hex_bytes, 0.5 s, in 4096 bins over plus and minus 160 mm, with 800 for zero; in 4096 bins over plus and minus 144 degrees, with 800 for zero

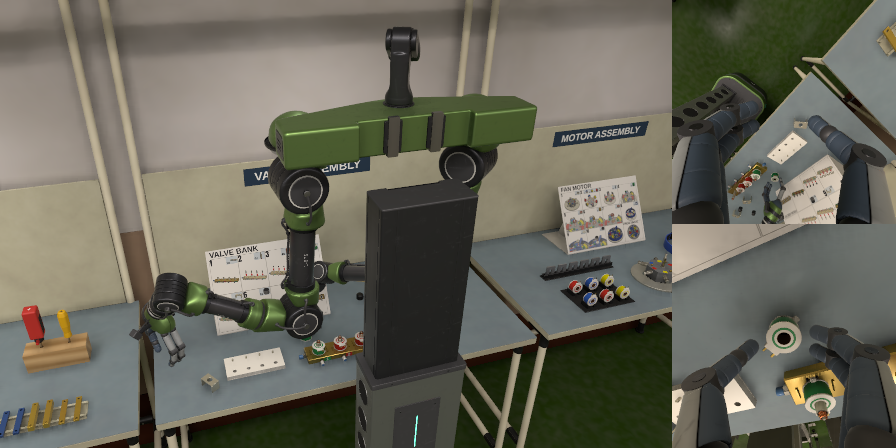R -113 1242 1527, 0 100 0, 100 0 7, 56, tips 0 -37 146, 12 36 146, -12 36 147. L -446 979 1098, 0 100 0, -79 0 61, 54, tips 0 36 145, 12 -36 146, -12 -35 147. Base. Camera 2111, 0 48 88, 100 0 0

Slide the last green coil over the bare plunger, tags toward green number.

7F87FF91B7FD80080D8E480080080080080080080080080080080080080080080091B800800800800800800800800800800800800
